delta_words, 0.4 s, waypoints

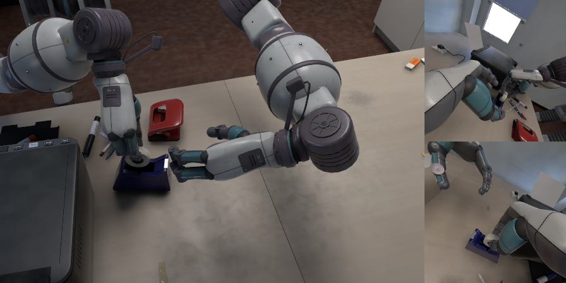R -161 631 498, 10 99 0, 1 0 -100, 5, tips 22 39 153, 24 74 155, 9 56 79. L -27 557 449, -57 53 63, 74 -1 67, 70, tips 21 -12 154, 34 -103 155, 9 -103 155. Camera 764, 0 77 64, 100 -1 0

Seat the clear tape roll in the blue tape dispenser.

R left 1 down 5 tipaway 0 close 5t502510497i501490497m500500500 L right 0 open 1t500500500i500500500m500500500
